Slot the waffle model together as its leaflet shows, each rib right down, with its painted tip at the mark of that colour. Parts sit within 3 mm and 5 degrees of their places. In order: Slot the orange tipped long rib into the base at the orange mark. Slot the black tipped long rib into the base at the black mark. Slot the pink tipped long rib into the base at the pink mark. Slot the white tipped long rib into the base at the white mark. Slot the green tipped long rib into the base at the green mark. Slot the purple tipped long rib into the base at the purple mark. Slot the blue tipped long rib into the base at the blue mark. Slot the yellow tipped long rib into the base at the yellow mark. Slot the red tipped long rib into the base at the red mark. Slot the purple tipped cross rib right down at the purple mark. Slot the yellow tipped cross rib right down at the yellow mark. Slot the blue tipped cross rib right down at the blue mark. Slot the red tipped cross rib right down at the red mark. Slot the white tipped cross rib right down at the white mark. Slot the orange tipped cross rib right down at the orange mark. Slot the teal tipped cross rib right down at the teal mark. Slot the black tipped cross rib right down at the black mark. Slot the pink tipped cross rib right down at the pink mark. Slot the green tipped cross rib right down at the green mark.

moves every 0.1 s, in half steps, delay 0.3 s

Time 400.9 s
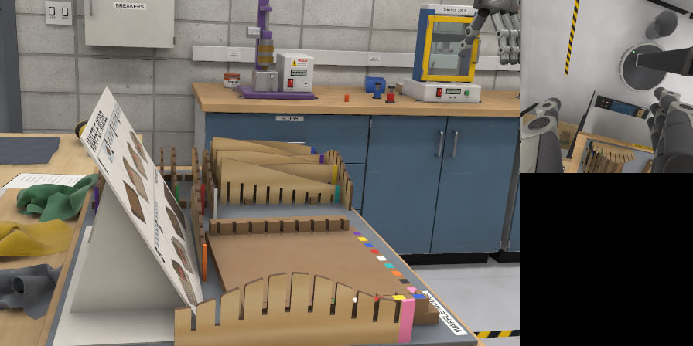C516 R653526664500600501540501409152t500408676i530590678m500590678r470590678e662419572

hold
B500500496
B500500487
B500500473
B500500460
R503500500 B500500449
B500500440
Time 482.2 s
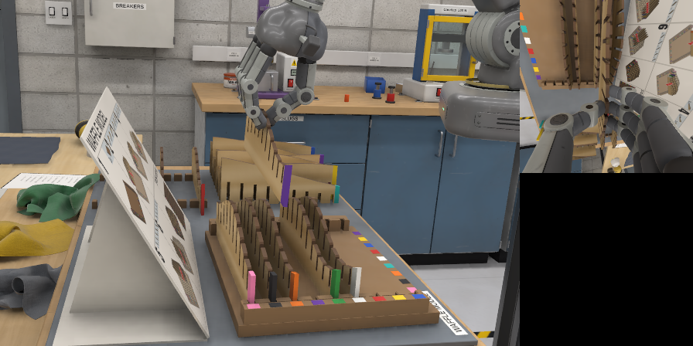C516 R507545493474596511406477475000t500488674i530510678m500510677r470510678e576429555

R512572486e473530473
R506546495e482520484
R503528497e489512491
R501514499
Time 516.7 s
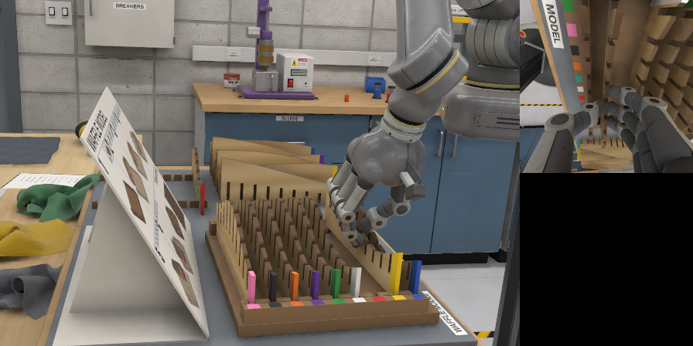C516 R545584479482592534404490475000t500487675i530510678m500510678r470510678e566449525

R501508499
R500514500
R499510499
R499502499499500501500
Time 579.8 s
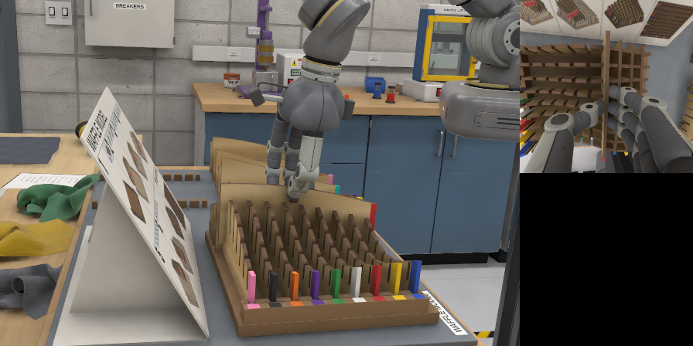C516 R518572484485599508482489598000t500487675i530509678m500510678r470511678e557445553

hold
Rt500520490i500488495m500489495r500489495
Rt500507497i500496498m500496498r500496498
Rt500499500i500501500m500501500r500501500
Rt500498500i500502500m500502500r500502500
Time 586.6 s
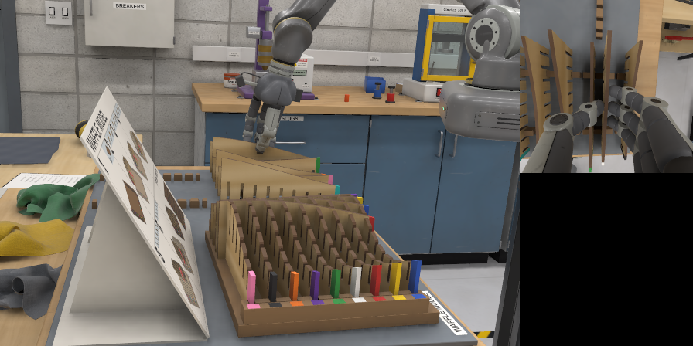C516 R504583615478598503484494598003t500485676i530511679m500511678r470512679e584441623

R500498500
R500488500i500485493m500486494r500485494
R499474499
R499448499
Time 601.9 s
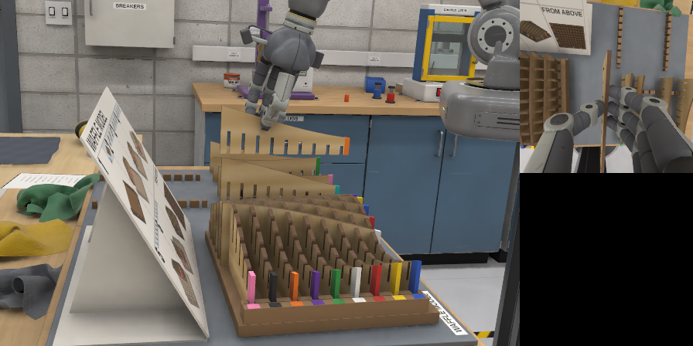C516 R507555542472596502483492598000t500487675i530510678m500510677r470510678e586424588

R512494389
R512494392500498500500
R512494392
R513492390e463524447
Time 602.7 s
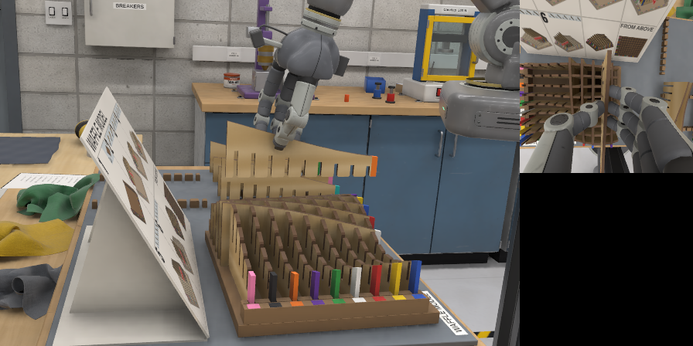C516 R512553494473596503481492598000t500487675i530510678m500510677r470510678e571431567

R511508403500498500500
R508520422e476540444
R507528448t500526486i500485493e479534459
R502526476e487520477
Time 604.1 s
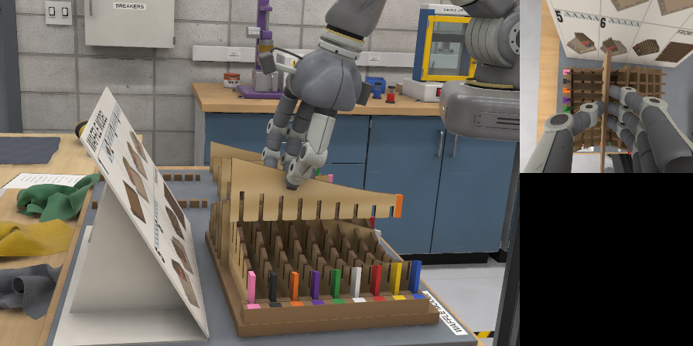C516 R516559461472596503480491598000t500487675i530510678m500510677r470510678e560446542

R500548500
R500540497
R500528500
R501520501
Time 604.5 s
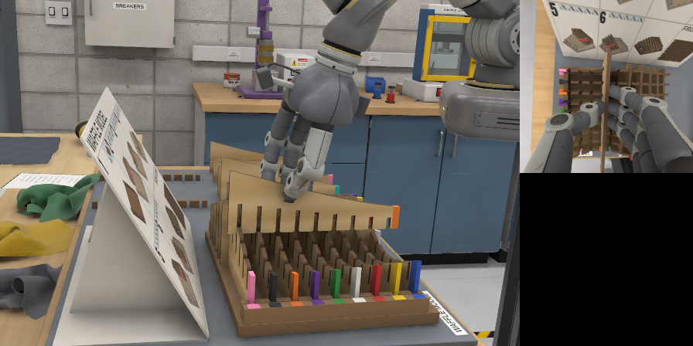C516 R515567461472596504480490598000t500487675i530510678m500510677r470510678e557449539

R503516500500500500500
R501518499
R499522499e487516498
R496524501
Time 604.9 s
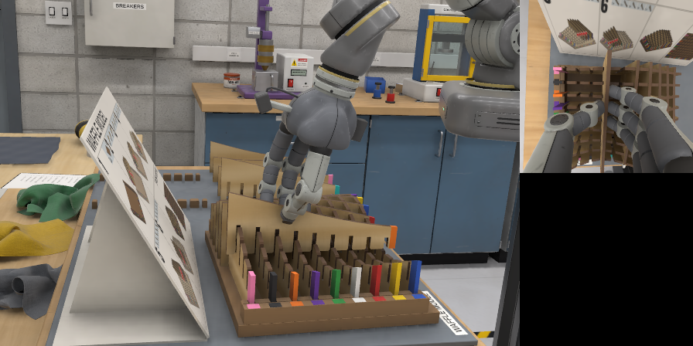C516 R515573461472596504480490598000t500487675i530510677m500510677r470510678e556452538

R496524501
hold
hold
Rt500519491i500488495m500489495r500488495
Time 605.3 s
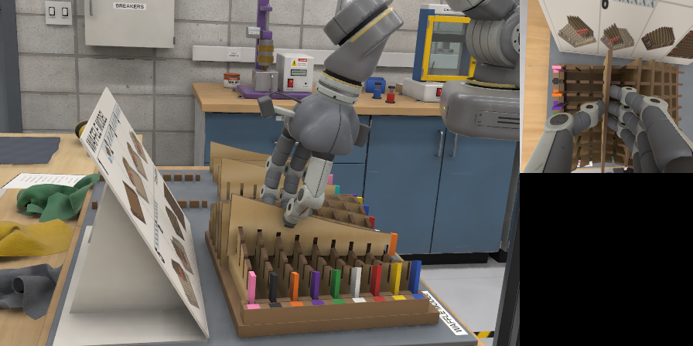C516 R516573461471596504480490598000t500488674i530511678m500511678r470510678e555453538

Rt500506498i500496499m500496499r500496499
Rt500499500i500501500m500501500r500501500
Rt500498500i500502500m500502500r500502500
R499510501t500498500i500502500m500502500r500502500
hold
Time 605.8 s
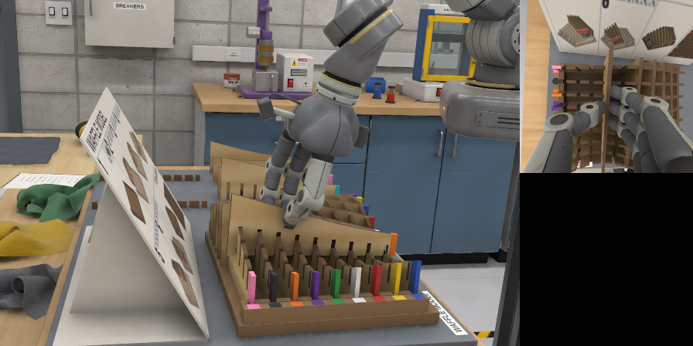C516 R516574461472596504480490598001t500488674i530512678m500512678r470511678e555453538

hold
hold
hold
hold
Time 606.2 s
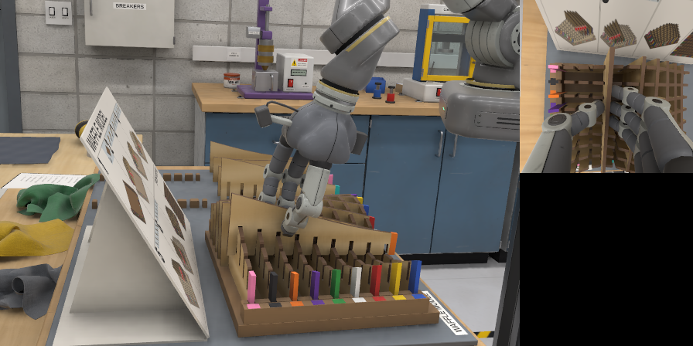C516 R515576461472596504480490598005t500485674i530513678m500513678r470513678e555454537

R500460500t500500499
R500426500
R500442500
Rt500499501i500502500m500502500r500503500
R497502500t500498502
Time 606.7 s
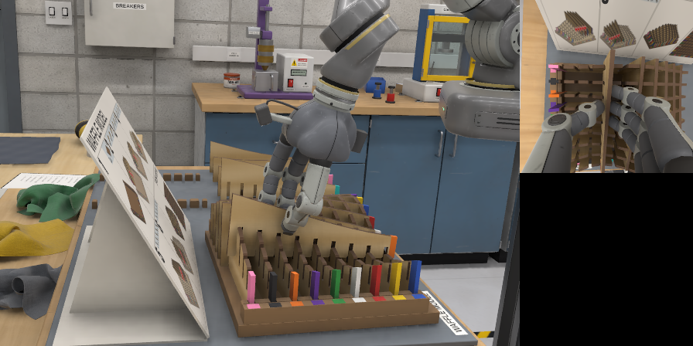C516 R515573461472596504480490598005t500485674i530514678m500514678r470513678e556452538

Ri500502500m500502500
Rt500498501
Ri500501500m500501500
hold
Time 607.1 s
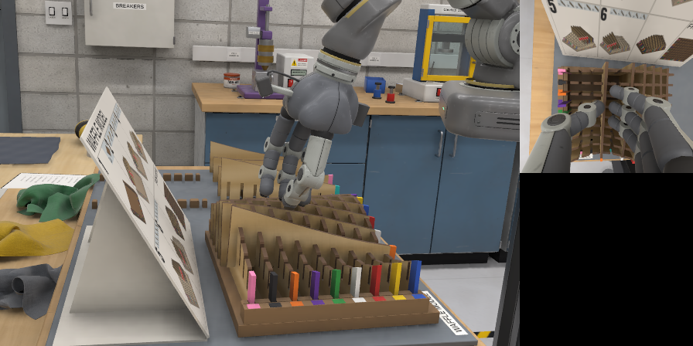C516 R515566461472596504480490598008t500484675i530515678m500515678r470516678e558449540

hold
R490494492t500504501i500495500m500495500r500494500
R479490486497500500500
R477490483494500500500t500504500i500495500m500495500
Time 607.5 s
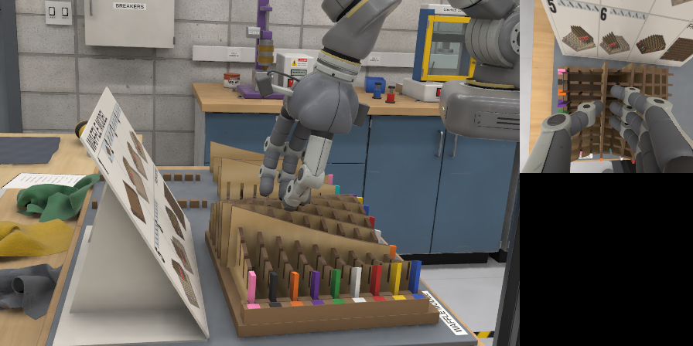C516 R515566461472596504480490598010t500482675i530516678m500516678r470516678e558449540

R479490486t500506500i500495500m500495500r500494500
R489492491t500506500i500495500m500495500
R496498496t500507497i500496498m500497498r500496498
R499508499t500517492i500491496m500491496r500490496
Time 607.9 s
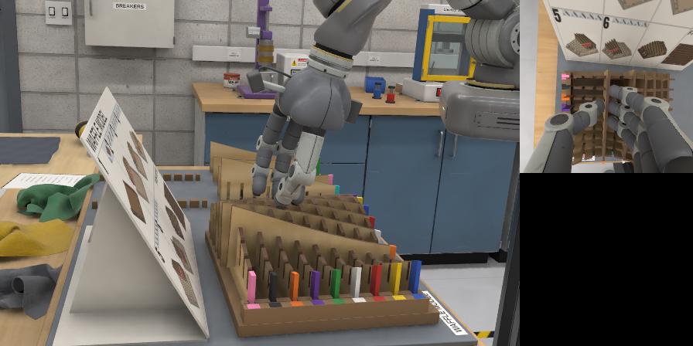C516 R511564458472596502480492598002t500486676i530511678m500511678r470511679e557450539

R499516501t500526485i500486494m500485493r500485493
R500518503t500527485i500487495m500483493r500486494
R501516501t500524486i500491496m500482493
R500514500t500521488i500497499r500497499
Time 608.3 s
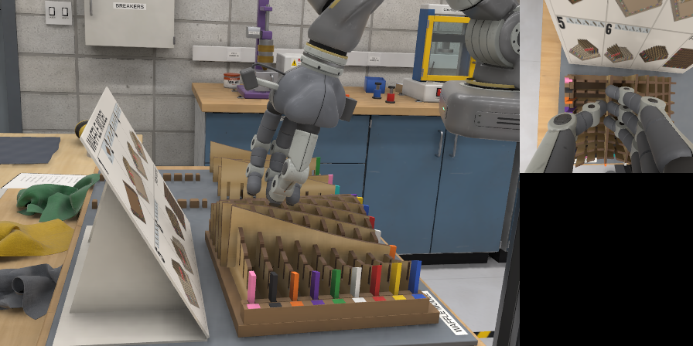C516 R510564457472596502480493598000t500491675i530506677m500510678r470506677e556451539

R500514500t500514493i500502502m500483495r500503502
R500514500t500513493i500504502m500484494r500505502e490510504
R501514501t500509496i500505503m500486496r500507503e491510505
R501514501t500505497i500506502m500488496r500507503e496508501
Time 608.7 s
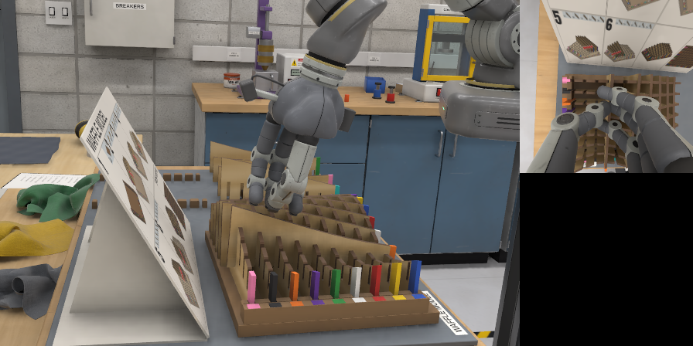C516 R510568457472596502480493598000t500497673i530494672m500513679r470492671e555453538

R501514501t500509495i500503501m500486495r500503501e496506498
R500512500t500509496m500487496r500501501e497504500
Rt500515492i500497499m500485495r500497499e500502500
Rm500484494
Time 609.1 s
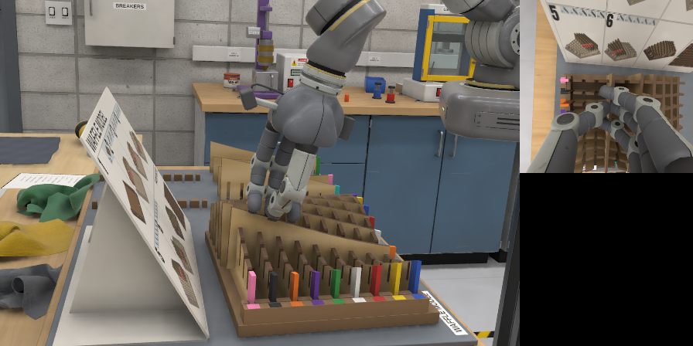C516 R510571457472596501480493598000t500495674i530499675m500513679r470499674e554455538

Rt500509495i500500501m500487495r500501500
Rt500504498i500504502m500489497r500504502
Rm500490497
Rt500506497i500502501m500489496r500502501
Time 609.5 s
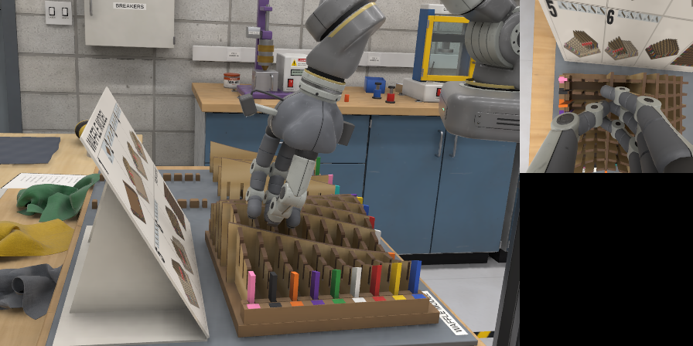C516 R510572457472596502480493598000t500495674i530498674m500512680r470498675e554455537

Rt500506497i500501500r500501500
hold
Rt500507496r500499500
Rt500510495i500498499m500488495r500498499
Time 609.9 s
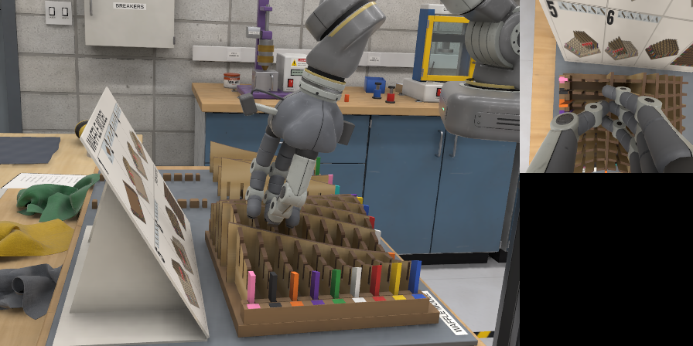C516 R510572457472596502480493598000t500494675i530500675m500512680r470500675e554455537

Rt500511494m500487495
Rt500512494r500498499
hold
Rt500512494i500499499
Rt500510495i500499500
Rm500487495
Rt500511495
Rt500509495i500501500m500488495r500501500
Rt500508497m500489496r500501501
Ri500502501r500502501
Rt500510495i500500501m500487495r500499500
Rt500505497i500502501m500490496r500502500
Rt500502499i500503501m500492497r500504501
Rr500504501
Rt500510495i500498499m500488495r500498499
Rt500513493i500496498m500486494r500496498
Rm500486495
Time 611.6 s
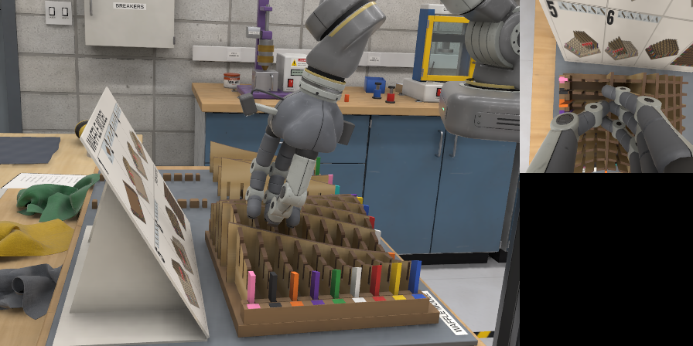C516 R510572457472596502480493598000t500493675i530502676m500512680r470502676e554455537

Rm500487495r500498499
R498486510t500507496i500502501m500489496r500502501
R498466524t500497499i500510502m500497497r500510502
R496462555t500487501i500517503m500505498r500517503
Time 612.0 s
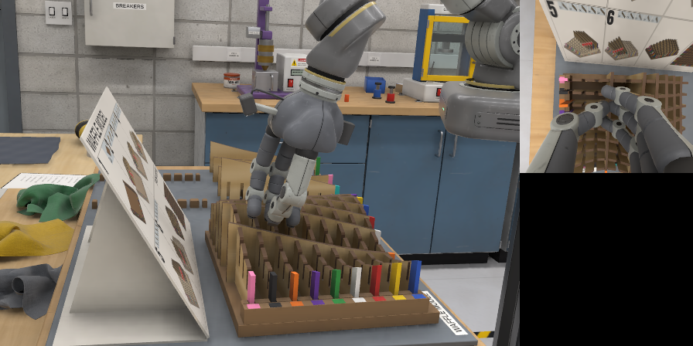C516 R510572457472596502480493598000t500495674i530499675m500512680r470500675e554455537

R493474587t500485502i500517503m500506499r500517503
R488488606500502497500i500512502
R489496610t500493501m500504500e511466577
R489502610e512470576
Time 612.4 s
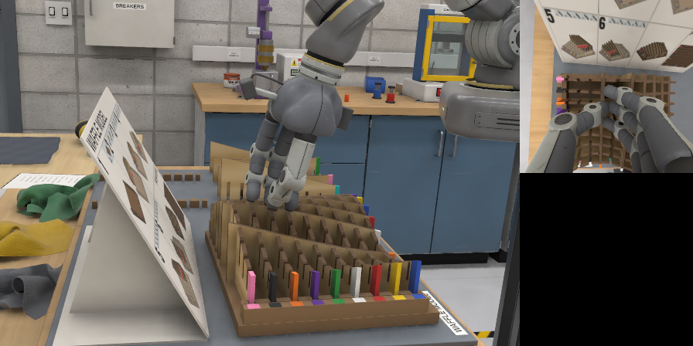C516 R509566466472596502480493598001t500489674i530510677m500513678r470510677e557447547

R489504610e517472569
R488504608500502497500e520476563
R487502607e521478562
R485502608501502499500e523482560
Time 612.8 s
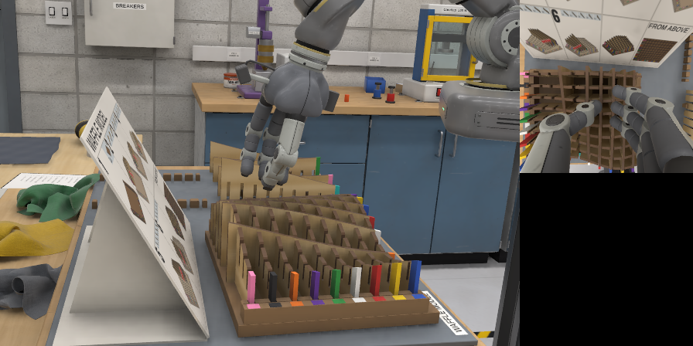C516 R507566487473596501481493598015t500480676i530518678m500518678r470518678e559441559

R487504610501502499500
R489506610
R491510609501502499500
R491512609e520494555
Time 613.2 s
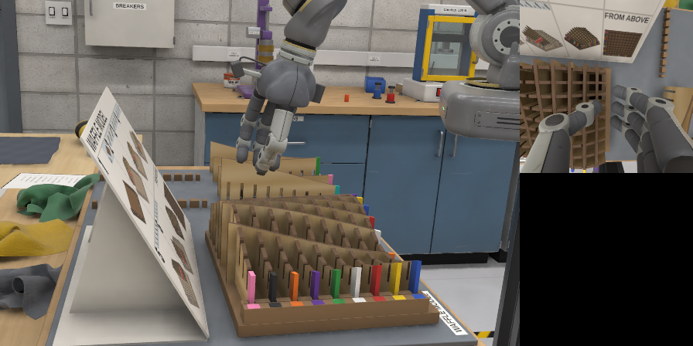C516 R504566511474596502482493598016t500480676i530519679m500519678r470518678e564436574

R489512610500502497500
R489510610
R490510607
R489514592
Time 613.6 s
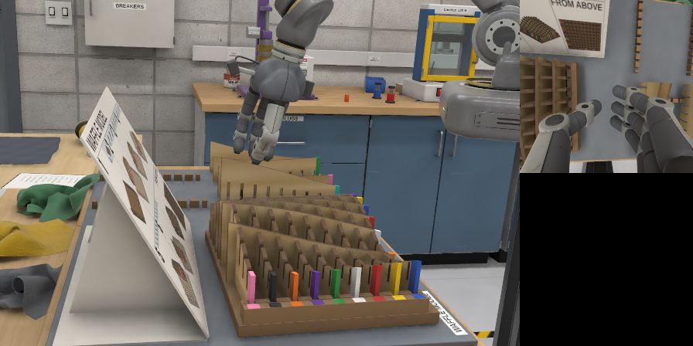C516 R502568535474597502483493598016t500480676i530519679m500519678r470518678e570434586

R490516572501502499500
R492516545e496510525
R496514522
R500510508
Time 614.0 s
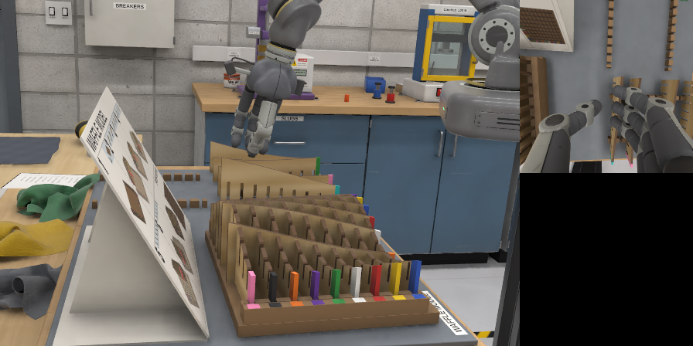C516 R499571560476597502484494598016t500480676i530519679m500519678r470518678e574434598

hold
hold
hold
hold
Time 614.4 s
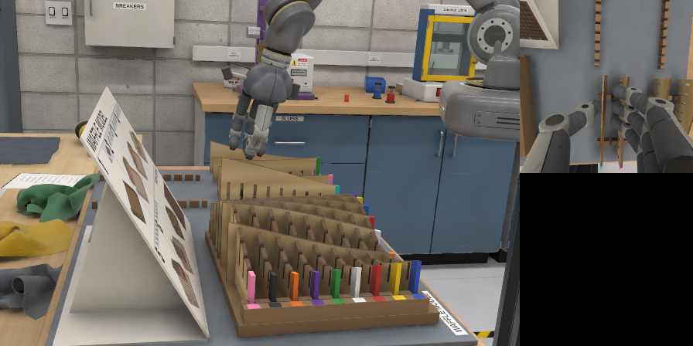C516 R498574564476597503484493598016t500480676i530519679m500519678r470518678e573435600

R500514500
R501528499
R501532499
R500530500
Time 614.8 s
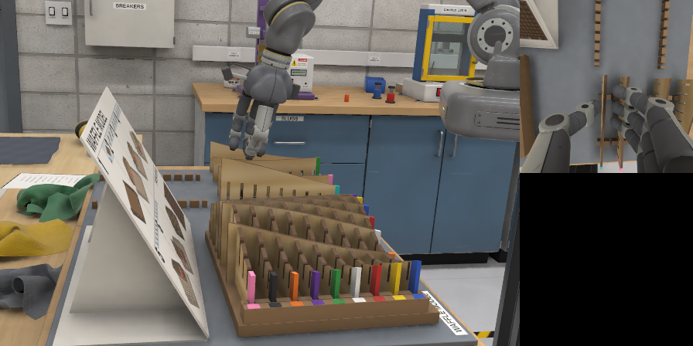C516 R499575565476597503484493598016t500480676i530519679m500519678r470518678e572436600

R500524500
R500516500
R500508500
hold
